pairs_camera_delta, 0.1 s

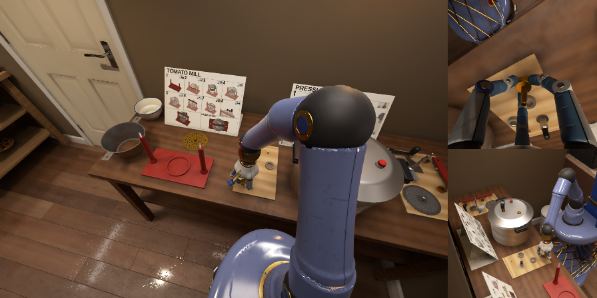R 84 137 771, 0 63 78, -30 -74 60, 22, tips 0 -16 146, 17 10 146, -17 10 146. Base. Camera 734, 0 -63 -78

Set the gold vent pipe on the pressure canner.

position x=+0 y=-13 z=-17 rotation rx=-0.1 ry=+0.0 rz=+0.0 grip=-15 thumb thumb_x=+0 thumb_y=+9 thumb_z=-4 index index_x=-11 index_y=-6 index_z=-6 middle middle_x=+12 middle_y=-7 middle_z=-6 | base forward=+0 left=+0 turn_left=+0.0
